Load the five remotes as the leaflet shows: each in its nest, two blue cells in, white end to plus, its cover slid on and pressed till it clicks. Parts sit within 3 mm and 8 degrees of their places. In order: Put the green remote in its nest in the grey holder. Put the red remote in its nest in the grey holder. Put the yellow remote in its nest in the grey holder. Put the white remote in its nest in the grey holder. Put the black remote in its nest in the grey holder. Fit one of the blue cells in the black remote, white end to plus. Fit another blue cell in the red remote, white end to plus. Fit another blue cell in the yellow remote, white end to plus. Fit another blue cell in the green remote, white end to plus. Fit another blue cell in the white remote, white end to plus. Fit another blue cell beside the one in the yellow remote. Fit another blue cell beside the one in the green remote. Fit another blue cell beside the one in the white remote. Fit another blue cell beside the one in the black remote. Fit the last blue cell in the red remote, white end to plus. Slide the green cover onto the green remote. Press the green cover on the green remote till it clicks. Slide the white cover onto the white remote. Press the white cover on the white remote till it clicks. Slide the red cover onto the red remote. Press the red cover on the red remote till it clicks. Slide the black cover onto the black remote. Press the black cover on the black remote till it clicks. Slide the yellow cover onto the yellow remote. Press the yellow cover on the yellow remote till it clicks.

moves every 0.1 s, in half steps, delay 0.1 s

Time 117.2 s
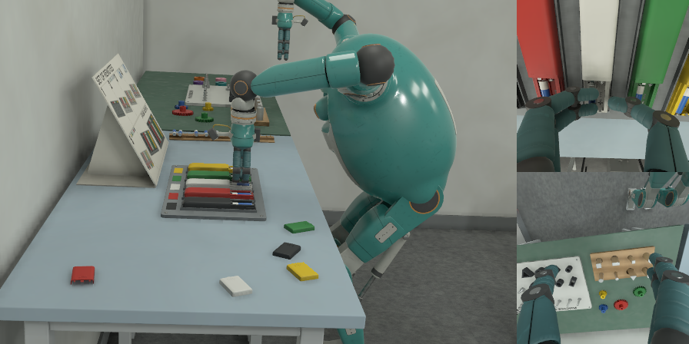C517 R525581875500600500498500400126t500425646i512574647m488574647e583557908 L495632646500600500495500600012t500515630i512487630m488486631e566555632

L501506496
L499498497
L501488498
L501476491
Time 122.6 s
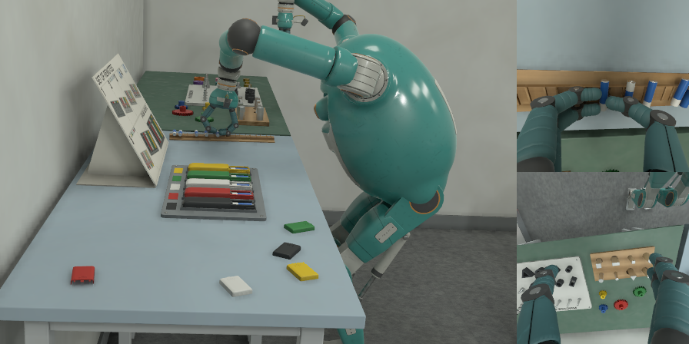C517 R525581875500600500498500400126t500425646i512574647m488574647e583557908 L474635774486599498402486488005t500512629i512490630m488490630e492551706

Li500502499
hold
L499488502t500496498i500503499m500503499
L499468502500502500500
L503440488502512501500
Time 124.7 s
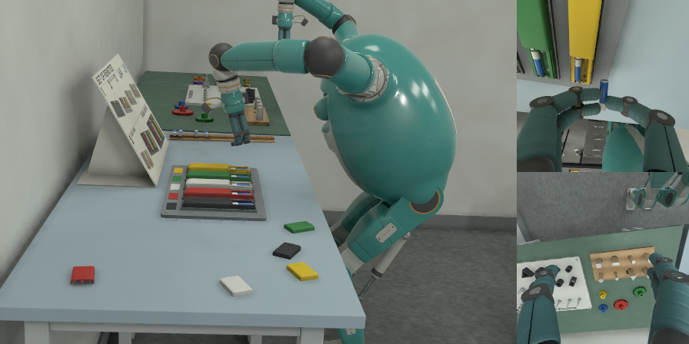C517 R525581875500600500498500400126t500425646i512574647m488574647e583557908 L494620684526596505487499599004t500511630i512490630m488490631e540554638

L502542479
L500526493497502501500
L500512500
hold
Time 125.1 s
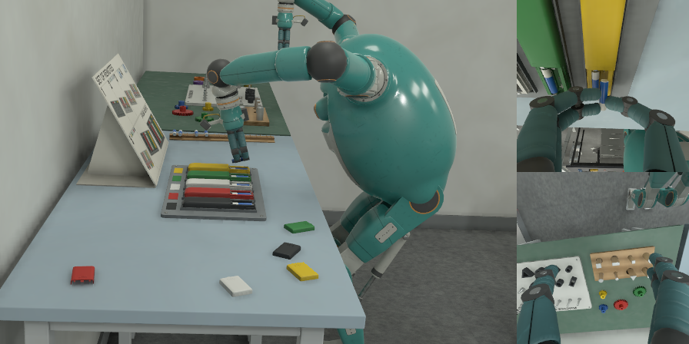C517 R525581875500600500498500400126t500425646i512574647m488574647e583557908 L495628679528596502494500600004t500511630i512490630m488490631e540555638

hold
hold
L501506498501500498500
L501512498
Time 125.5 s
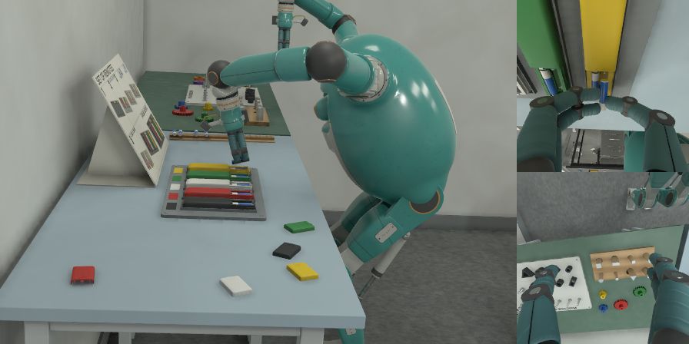C517 R525581875500600500498500400126t500425646i512574647m488574647e583557908 L495629679528596502494500600004t500511630i512490630m488490631e539555638

L500514500499500497500
L499510502
L499506502
L497502501e499494502
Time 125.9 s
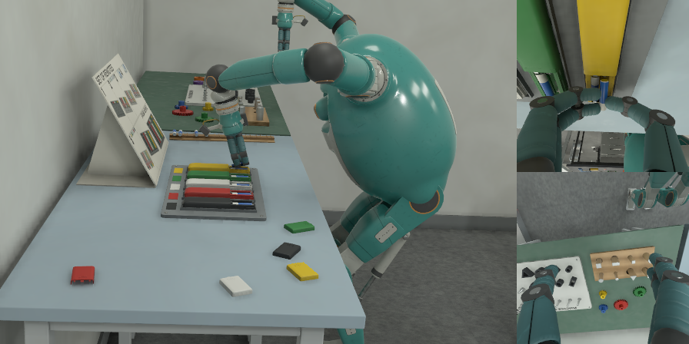C517 R525581875500600500498500400126t500425646i512574647m488574647e583557908 L495631679529596501494500600004t500511630i512490630m488490631e538556638

L496500499e498490503
L494500501e496496502
hold
hold
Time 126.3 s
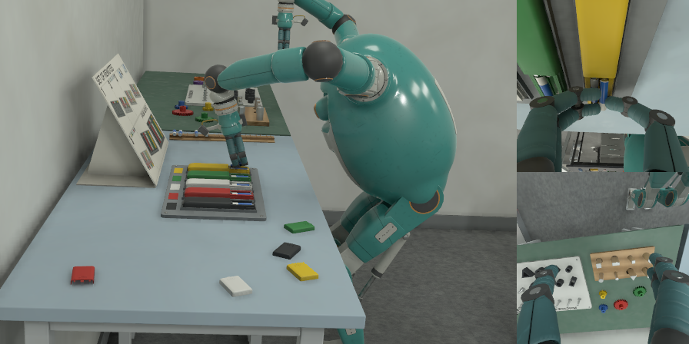C517 R525581875500600500498500400126t500425646i512574647m488574647e583557908 L494631680529596502494500600004t500511630i512490630m488490631e537555639

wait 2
Lt500496498i500503499
Lt500499499i500501499m500501499
Lt500501500i500499500m500499500
Lt500502500i500498500m500498500
Lt500504500i500496500m500495500
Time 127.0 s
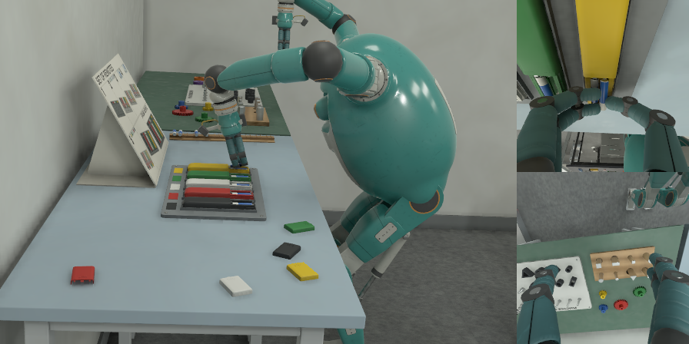C517 R525581875500600500498500400126t500425646i512574647m488574647e583556908 L494631680529596502494500600005t500512630i512490630m488490631e537555639

Li500497500m500496500
hold
hold
L500498500501500503500
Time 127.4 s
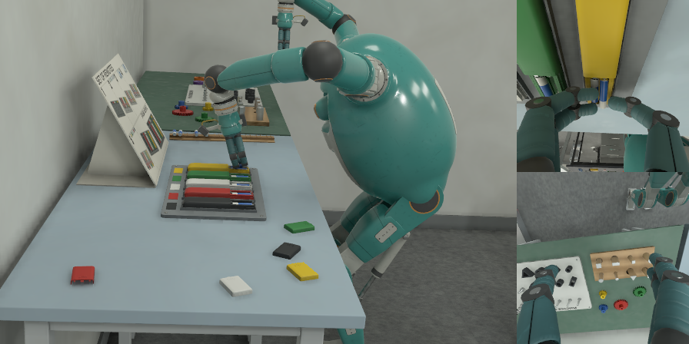C517 R525581875500600500498500400126t500425646i512574647m488574647e583556908 L494631680529596502494500600012t500515630i512487630m488486631e537555639

L500492500500500510500
L502484501499502519500
L499484512497502529500
L496492519498500535500
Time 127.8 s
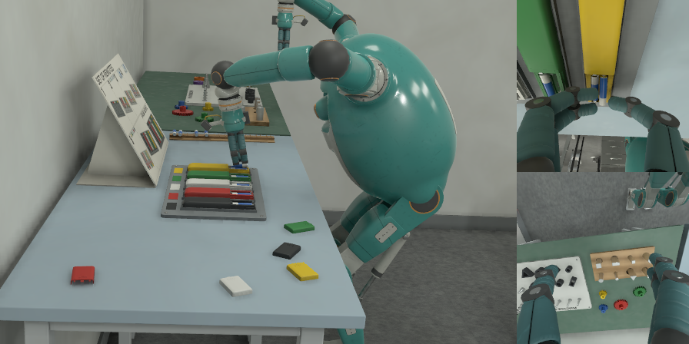C517 R525581875500600500498500400126t500425646i512574647m488574647e583556908 L494629680519598501495500600012t500516630i512486630m488486631e541554638

L497504515500500529500
L498516506499500519500
L497520501
L497516501501500503500
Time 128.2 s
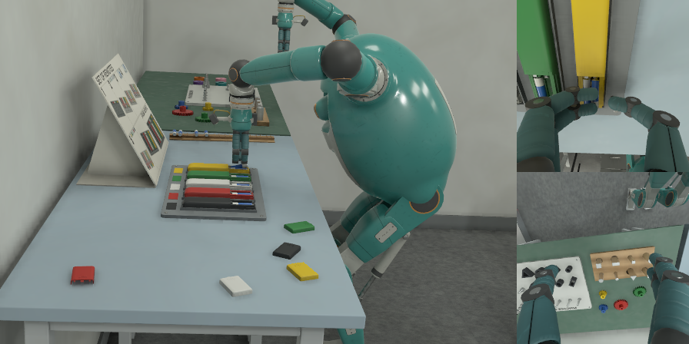C517 R525581875500600500498500400126t500425646i512574647m488574647e583556908 L493631682500600500495500600012t500516630i512486630m488486631e548554636

L498512503
L501506506
L501496503
L500486500
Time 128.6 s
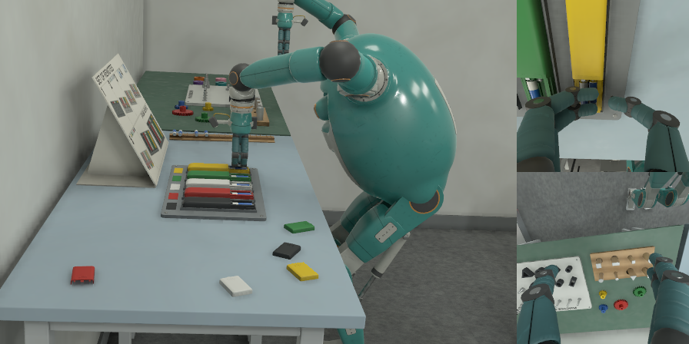C517 R525581875500600500498500400126t500425646i512574647m488574647e583556908 L493632683500600500495500600012t500516630i512486630m488486631e547554636

L501476488
L502474479
L501482484
hold
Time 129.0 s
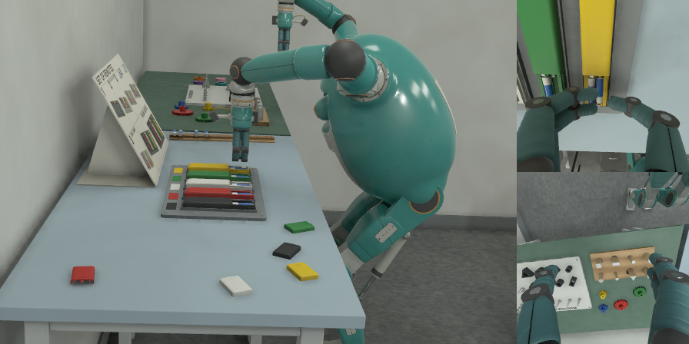C517 R525581875500600500498500400126t500425646i512574647m488574647e583556908 L493627680500600500495500600012t500516630i512486630m488486631e550553635

hold
hold
L501480503
L498460511500504500500
L487454540497516501500
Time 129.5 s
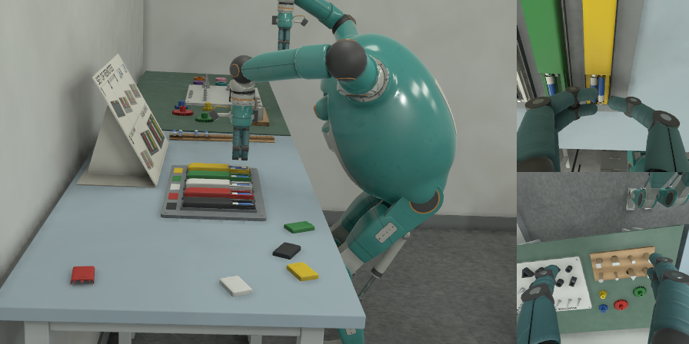C517 R525581875500600500498500400126t500425646i512574647m488574647e583556908 L493624681500600500495500600012t500516630i512486630m488486631e551553635

L477460576497530501500
L466476603496542499500e403488540
L463492615496550499500
L463500618497554501500
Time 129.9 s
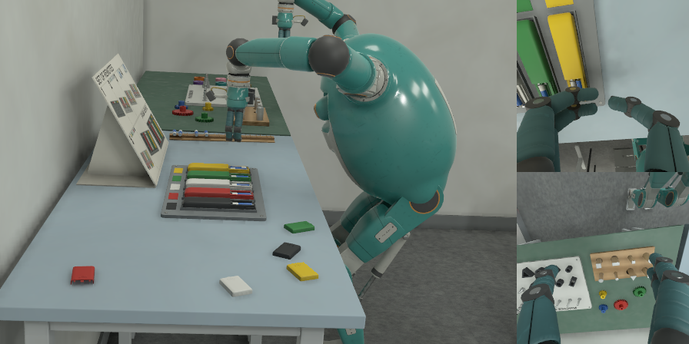C517 R525581875500600500498500400126t500425646i512574647m488574647e583557908 L487617698499600497520503598012t500516630i512486630m488486631e531551643

L463502618496558502500
L463502618496560502500
L462502619498562503500e412500590
L461500618498564503500e423498595
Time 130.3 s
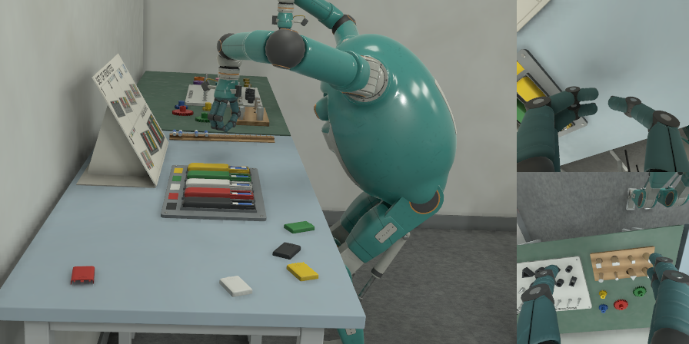C517 R525581875500600500498500400126t500425646i512574647m488574647e583557908 L479618724497600495560506580012t500516630i512486630m488486631e509551662

L462500617497562505500e434500598
L463500615498558506500e445506595
L465498616499558504500e454506597
L467502613499552504500e461508599
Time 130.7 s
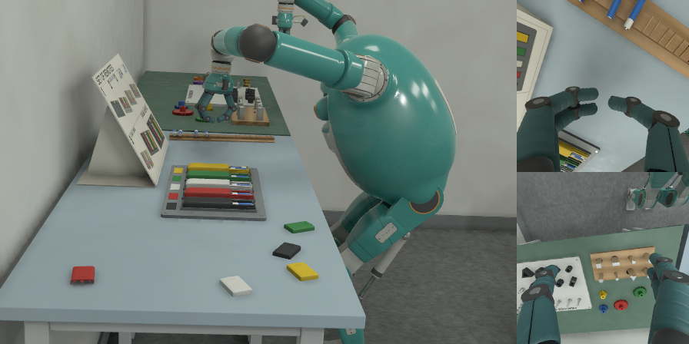C517 R525581875500600500498500400126t500425646i512574647m488574647e583557908 L471618749492600495589509544012t500516630i512486630m488486631e496552684

L470514605499546504500e469514595
L480534576501536503500
L490550544502524504500
L496548517502512504500
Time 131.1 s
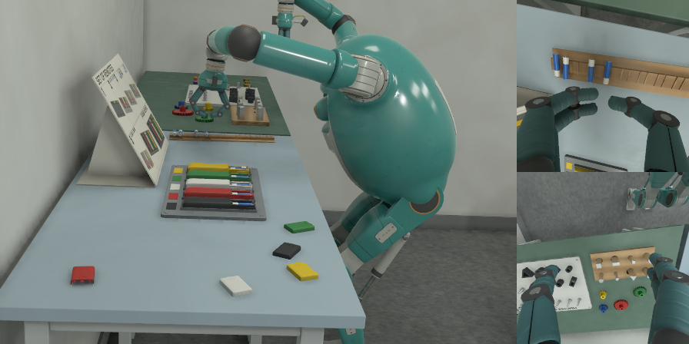C517 R525581876500600500498500400126t500425646i512574647m488574647e583557908 L465622769489599498598511514012t500516630i512486630m488486631e491556699

L501534503
L501516498
L500506500500500500500
L500500500
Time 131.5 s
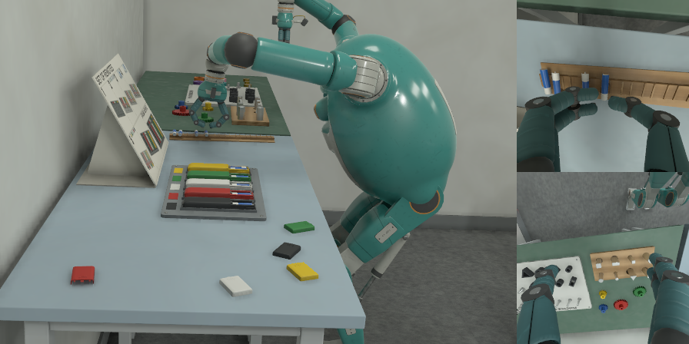C517 R525581875500600500498500400126t500425646i512574647m488574647e583557908 L465629770488599499599512511012t500516630i512486630m488486631e491559700

hold
L500502500
L499512502
L497524501
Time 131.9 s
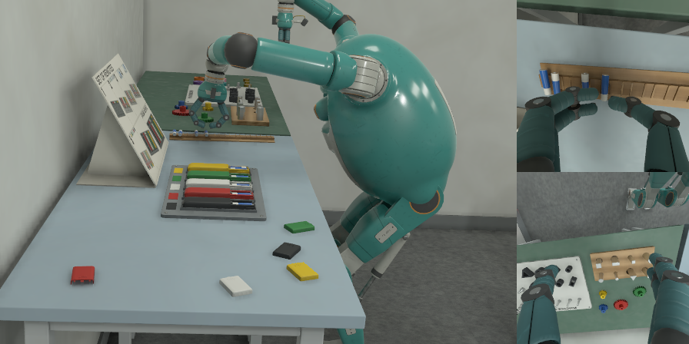C517 R525581875500600500498500400126t500425646i512574647m488574647e583557908 L465630770488599498599512511012t500516630i512486630m488486631e491560700

L499526502
L502522501
L500512500
L500504500
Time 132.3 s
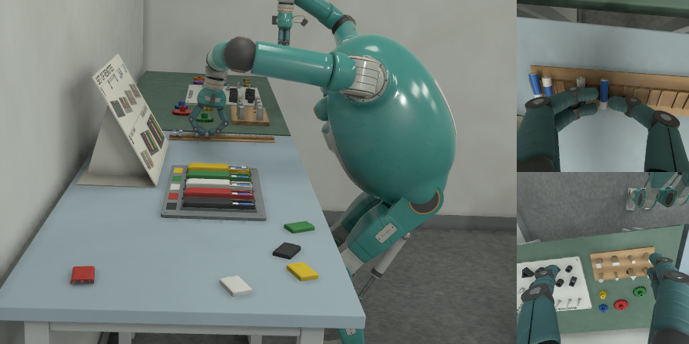C517 R525581875500600500498500400126t500425646i512574647m488574647e583557908 L465634770488599498599512511012t500516630i512486630m488486631e490562700

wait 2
Lt500493500i500505501m500505500
hold
Li500505500m500506500
Lt500501499i500501499m500506499
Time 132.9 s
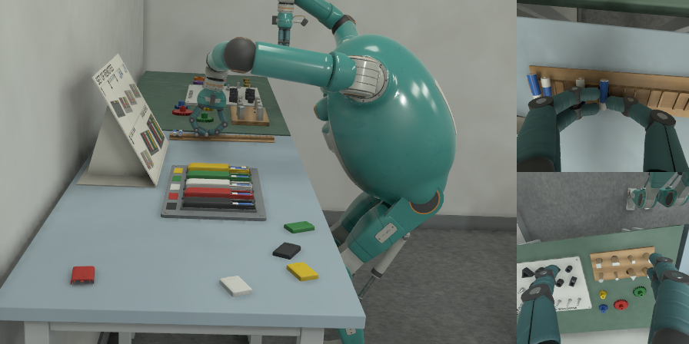C517 R525581875500600500498500400126t500425646i512574647m488574647e583557908 L465634771488599498599512511004t500511630i512489631m488489631e490562700

Lt500499498i500502499m500501499
Lt500496497i500503498m500502498
Lt500494496i500504498
Lm500504498
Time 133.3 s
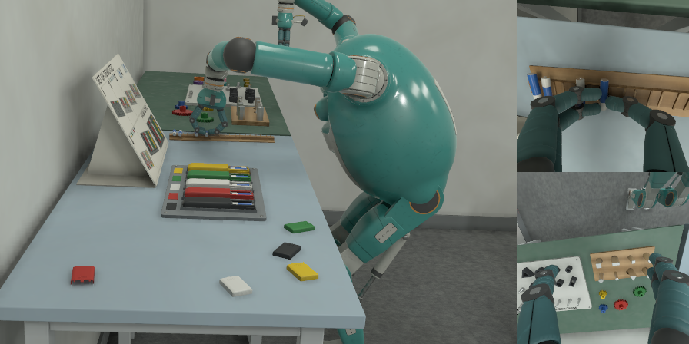C517 R525581875500600500498500400126t500425646i512574647m488574647e583557908 L465634770488599498599512511004t500512630i512490631m488490631e490562700

Li500505498
L500490500
L499472502m500504497
L502446494500492500500
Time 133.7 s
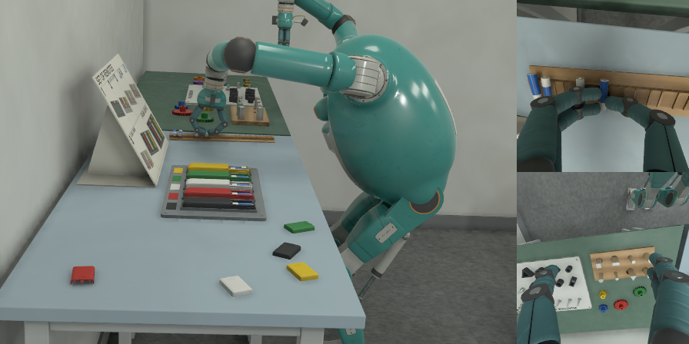C517 R525581875500600500498500400126t500425646i512574647m488574647e583557908 L465633770488599498599512511004t500511630i512490631m488490631e490561700

L507424478497480498500
L515428450495472497500
L522456414495466494500e522466435
L529482389495460494500e530476414
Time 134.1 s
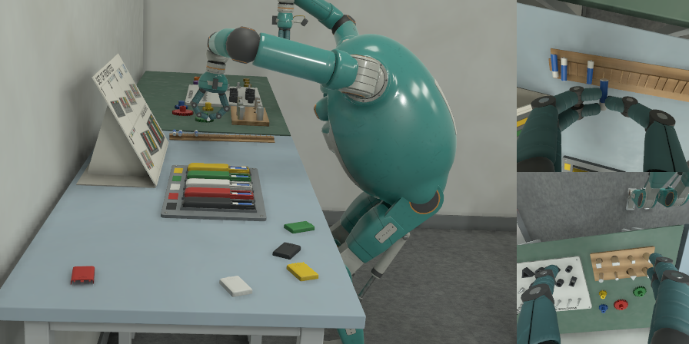C517 R525581876500600500498500400126t500425646i512574647m488574647e583557908 L467619763490599494596511526004t500511630i512491631m488490631e494553692

L533496384495458494500e535486410
L533502384493454493500e539490415
L533500384492452490500
L532498386495450489500
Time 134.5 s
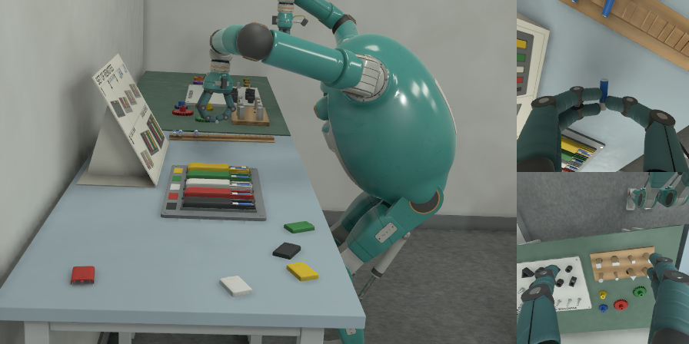C517 R525581875500600500498500400126t500425646i512574647m488574647e583556908 L474618738497599488583509556004t500511630i512491631m488490631e502550672

L534496383495450489500
L534496383495450489500
L533500384495450489500
L533502384498450489500e576502431
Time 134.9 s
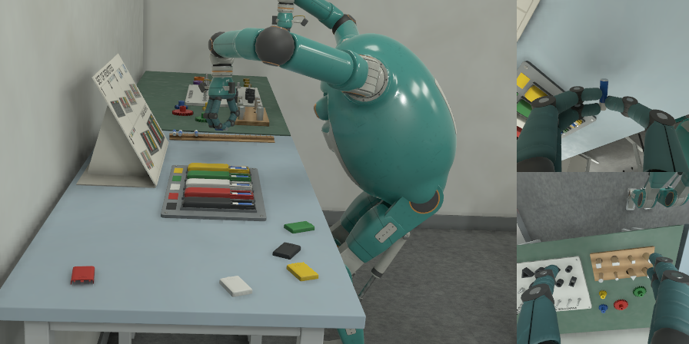C517 R525581875500600500498500400126t500425646i512574647m488574647e583556908 L482617712510599487557505582004t500511630i512491631m488490631e517551654

L534500383500450490500e585498435
L533496384500454490500
L531496383500456490500
L529500387501460491500
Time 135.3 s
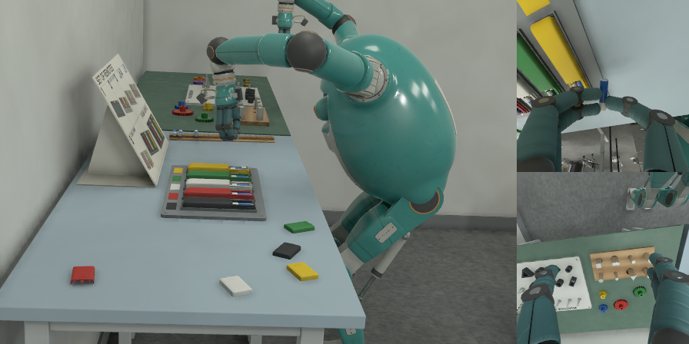C517 R525581875500600500498500400126t500425646i512574647m488574647e583557908 L489617687521597492524502597004t500511630i512491631m488490631e535552641

L529506389501464491500
L526520409502470494500
L517538439501478496500
L509546465499486497500
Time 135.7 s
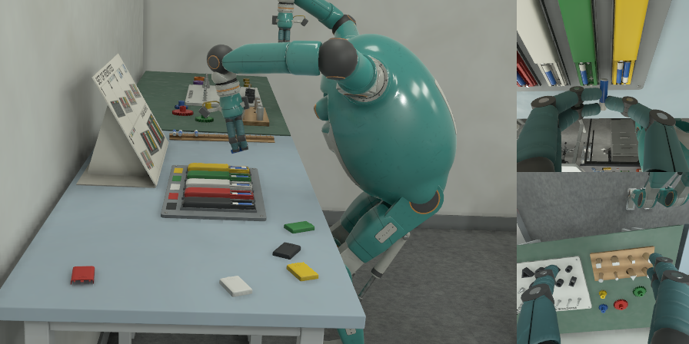C517 R525581875500600500498500400126t500425646i512574647m488574647e583557908 L496620665527596501498500600004t500511630i512491631m488490631e548553636

L503540485
L499524497
L499510502
hold
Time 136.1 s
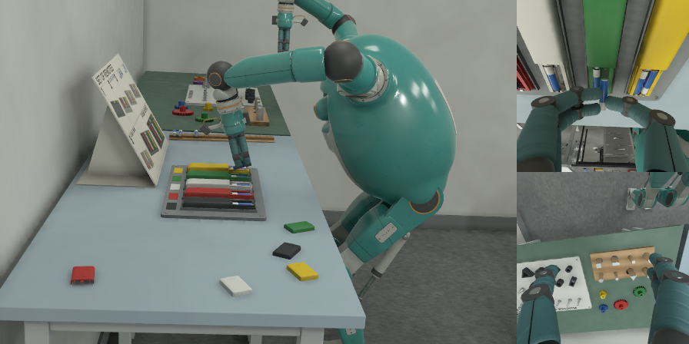C517 R525581875500600500498500400126t500425646i512574647m488574647e583557908 L496627662528596502494500600004t500511630i512491631m488490631e548554635

hold
L502510501499500504500
L503518502500500507500
L504518501
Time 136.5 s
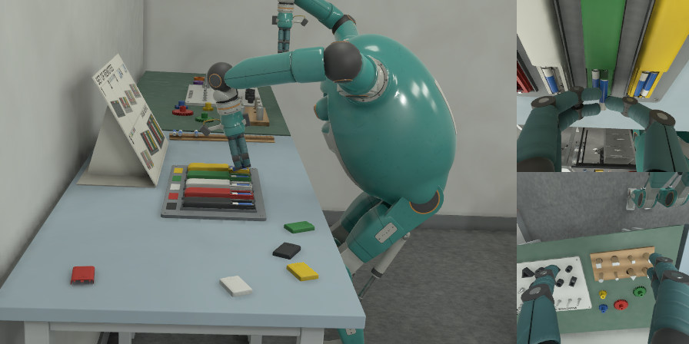C517 R525581875500600500498500400126t500425646i512574647m488574647e583557908 L496628663526597501494500600004t500511630i512491631m488490630e549554635

L502514501
L497508501
L494504498
L494502498
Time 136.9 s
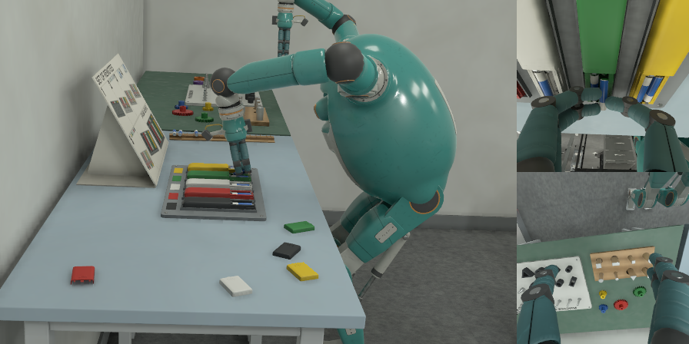C517 R525581875500600500498500400126t500425646i512574647m488574647e583557908 L496631663525597501494500600004t500511630i512490631m488490630e548555635

L496502499
hold
hold
hold
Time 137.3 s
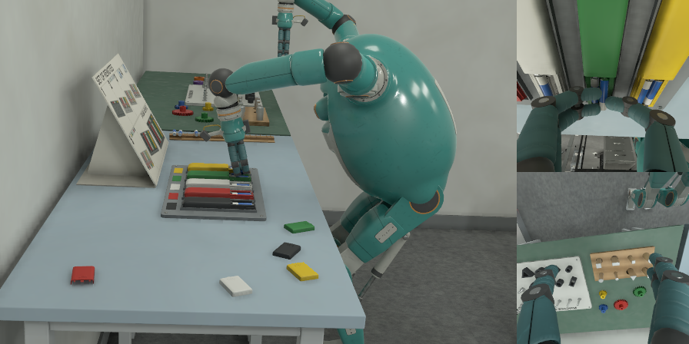C517 R525581875500600500498500400126t500425646i512574647m488574647e583557908 L495631663525597501494500600004t500512630i512490631m488490630e548555635

Lt500497498i500503498m500502499
Lt500499500i500501500m500501500
Lt500502500i500498500m500498500
Lt500503500i500497500m500497500
Lt500504500i500496500m500496500
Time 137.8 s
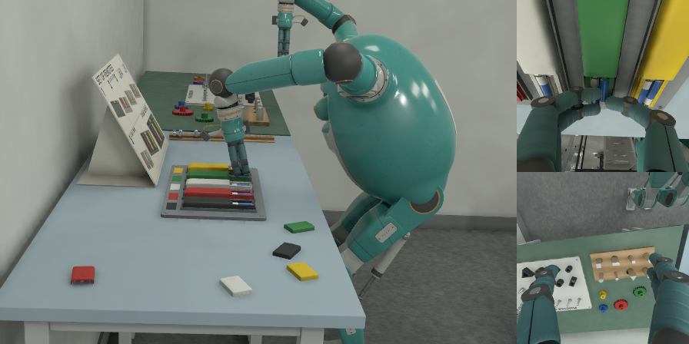C517 R525581875500600500498500400126t500425646i512574647m488574647e583557908 L495631663525597501494500600006t500512630i512490631m488490630e548555635

hold
Lt500501500i500498500
Li500498500
L500496500499500504500
L502488501499500512500
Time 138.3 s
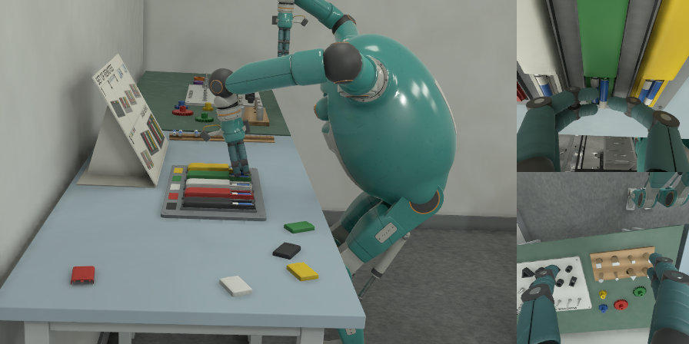C517 R525581875500600500498500400126t500425646i512574647m488574647e583557908 L495631663525597501494500600012t500515630i512486631m488486631e549555635

L500486507498500521500
L493490517498500528500
L491500520500500529500
L495512511500500522500i500501500
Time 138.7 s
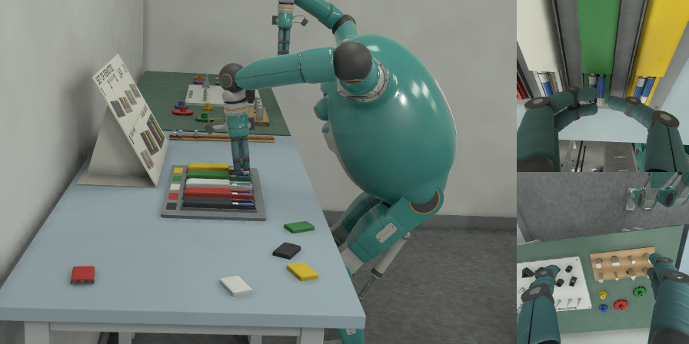C517 R525581875500600500498500400126t500425646i512574647m488574647e583557908 L495629664511599500494500600013t500515630i512485631m488486631e554554634

L498518503499500512500
L499518502
L499514502
L498508503
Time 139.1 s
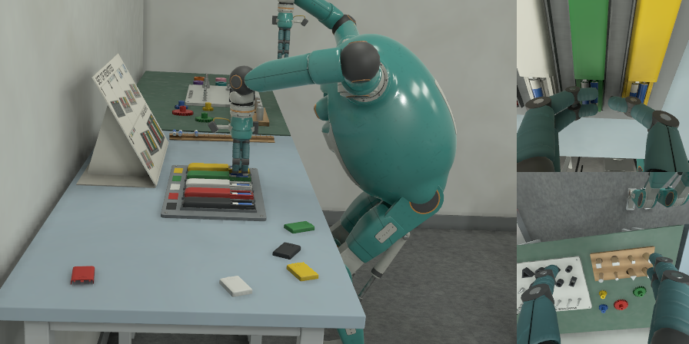C517 R525581875500600500498500400126t500425646i512574647m488574647e583557908 L494632666501600500495500600012t500515630i512487631m488487630e557554633

L501502503
L501494503i500499501
L500484493m500499501
L502474479
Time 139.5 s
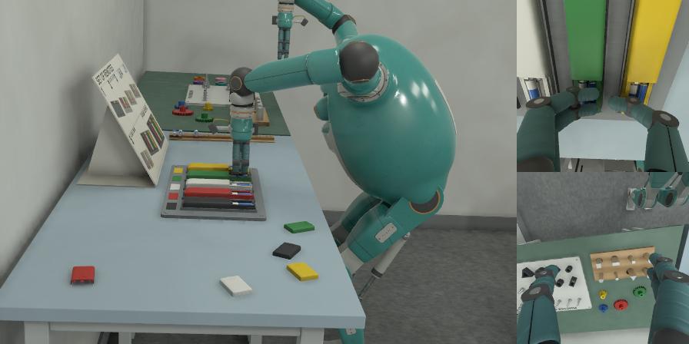C517 R525581875500600500498500400126t500425646i512574647m488574647e583557908 L493632666501600500495500600012t500515630i512487631m488486630e558554633

L503476478
L501488488
hold
hold
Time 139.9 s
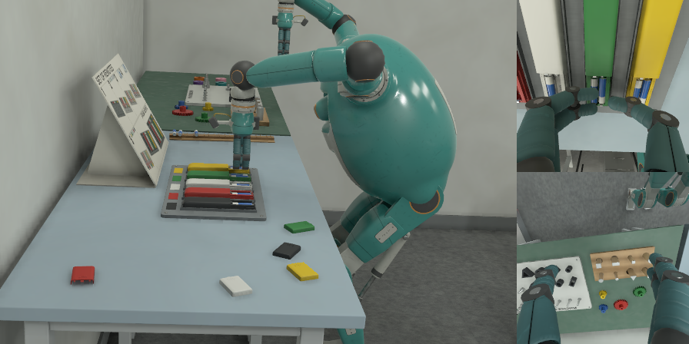C517 R525581875500600500498500400126t500425646i512574647m488574647e583557908 L494628663501600500494500600012t500515630i512486631m488486631e560553633

hold
L500480500
L496460509501496503500
L486452546502484501500
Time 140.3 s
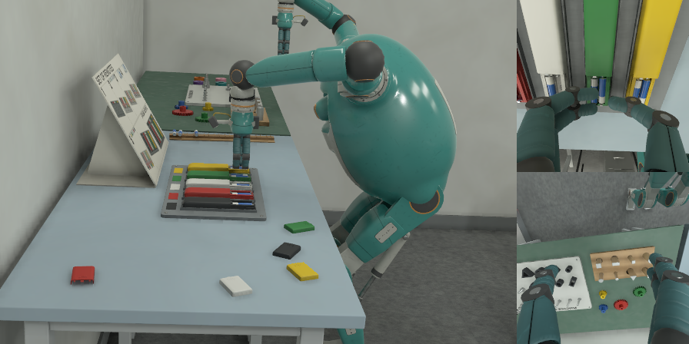C517 R525581875500600500498500400126t500425646i512574647m488574647e583557908 L494626663501600500495500600012t500515630i512486631m488486631e560553633

L473458586503472499500
L463474611503462499500
L458488622504454501500e402492530
L458496626504450501500e398486540
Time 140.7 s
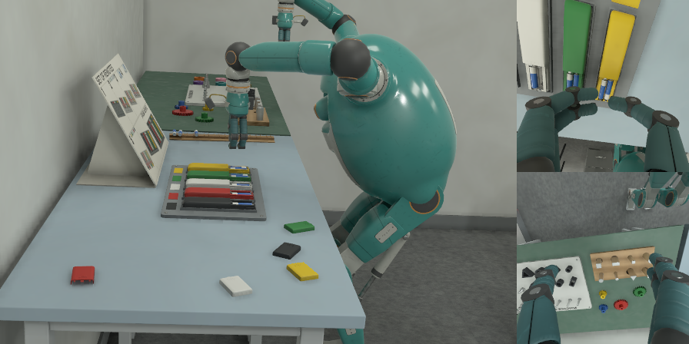C517 R525581875500600500498500400126t500425646i512574647m488574647e583557908 L487618682499600502472498596012t500515630i512486631m488486631e544552637

L457498623503446502500
L462504624505442503500
L462504627505440503500
L461500626505440503500
